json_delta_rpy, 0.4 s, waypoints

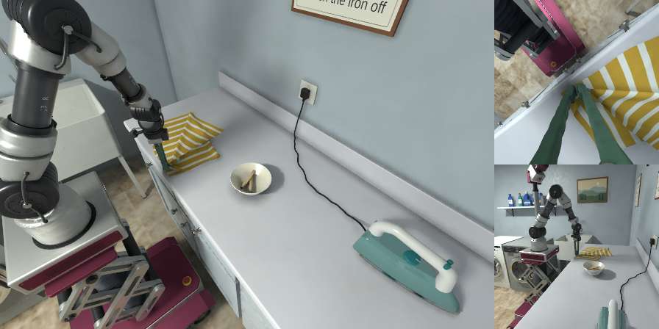R 391 90 33, -1 0 -100, 44 90 0, 1. Camera 237 -630 707, 44 54 -71, 78 -63 0

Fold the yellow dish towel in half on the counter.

{"arm": {"position": {"x": 5.9, "y": -2.6, "z": -2.1}, "grip": 0.00}}
